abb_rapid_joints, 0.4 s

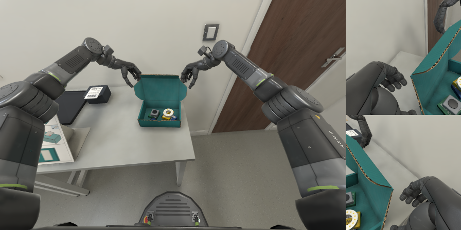R joints 87 22 -70 54 98 -65 2, 640 -68 1033, -22 33 -92, 84 54 0, 50, tips 15 13 125, 21 78 126, 4 79 126, -12 79 121, -27 80 109. L joints 92 33 -81 46 118 -69 -19, 642 207 1035, -22 -33 -92, -82 57 0, 49, tips 15 -14 124, 21 -78 126, 4 -78 126, -12 -79 122, -28 -80 109. Torso joints 295. Base. Camera 94 2 1384, 67 1 -75, 1 -100 0
T_ROB_R: MoveAbsJ [86.8,22.4,-69.8,54.1,98.2,-65.1,1.6], vmax, fine, tool0;
T_ROB_R: g_MoveTo 50.3;
T_ROB_R: Set_thumb [15.0,13.1,125.0];
T_ROB_R: Set_index [20.9,77.9,125.8];
T_ROB_R: Set_middle [4.0,78.9,125.5];
T_ROB_R: Set_ring [-12.2,79.0,121.5];
T_ROB_R: Set_little [-27.2,79.9,109.4];
T_ROB_L: MoveAbsJ [92.2,33.3,-81.1,46.1,117.8,-69.0,-18.8], vmax, fine, tool0;
T_ROB_L: g_MoveTo 49.4;
T_ROB_L: Set_thumb [14.8,-13.5,124.4];
T_ROB_L: Set_index [20.7,-77.8,125.7];
T_ROB_L: Set_middle [4.3,-78.2,125.5];
T_ROB_L: Set_ring [-12.0,-79.4,121.6];
T_ROB_L: Set_little [-27.8,-80.2,109.2];
Set_torso [295.5];
Set_base [0.0,0.0,0.0];

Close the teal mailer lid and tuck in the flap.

T_ROB_R: MoveAbsJ [86.2,22.5,-70.1,58.7,96.1,-62.7,5.5], vmax, fine, tool0;
T_ROB_R: g_MoveTo 40.2;
T_ROB_R: Set_thumb [15.3,22.4,124.1];
T_ROB_R: Set_index [20.8,73.3,125.0];
T_ROB_R: Set_middle [4.0,75.4,124.7];
T_ROB_R: Set_ring [-12.2,78.4,121.4];
T_ROB_R: Set_little [-27.3,79.9,109.3];
T_ROB_L: MoveAbsJ [91.7,34.5,-81.2,52.1,116.4,-66.1,-14.8], vmax, fine, tool0;
T_ROB_L: g_MoveTo 45.7;
T_ROB_L: Set_thumb [15.1,-16.8,124.3];
T_ROB_L: Set_index [20.7,-77.4,124.7];
T_ROB_L: Set_middle [4.3,-77.0,125.5];
T_ROB_L: Set_ring [-12.0,-77.6,121.6];
T_ROB_L: Set_little [-27.9,-79.9,109.1];
